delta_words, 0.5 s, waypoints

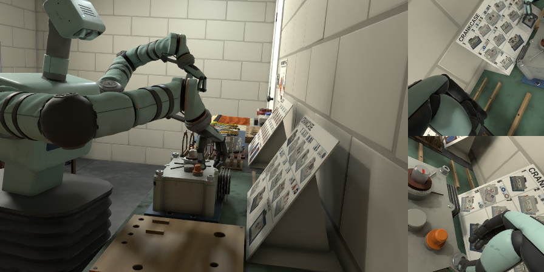R 30 238 892, 0 100 0, 82 0 57, 26, tips 13 20 104, 18 59 105, 3 59 105. L -24 98 1287, 0 100 0, -89 0 46, 0, tips 18 -37 67, 14 -40 105, 5 -37 62. Camera 1241, 1 18 98, 100 -6 0

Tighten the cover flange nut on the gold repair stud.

R left 42 up 30 away 86 close 1t500500500i500498500m500500500 L right 0 tipaway 0t500500500i500500500m500500500
